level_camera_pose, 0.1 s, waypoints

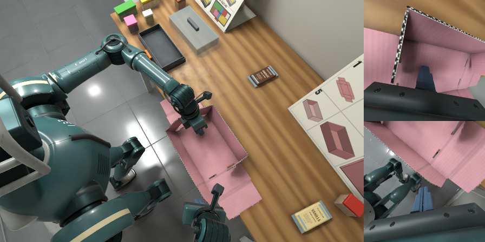R 14 711 -10, -12 95 30, 98 17 -13, 0. L 33 763 248, 30 92 -26, 43 -37 -82, 0. Base. Camera 1579, -5 93 36, 100 5 0
R504678247488595530598517487000 L508691312530592474543463418000 B500500500

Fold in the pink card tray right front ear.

R515684253486594530599516497005 L508694312528592474543464417000
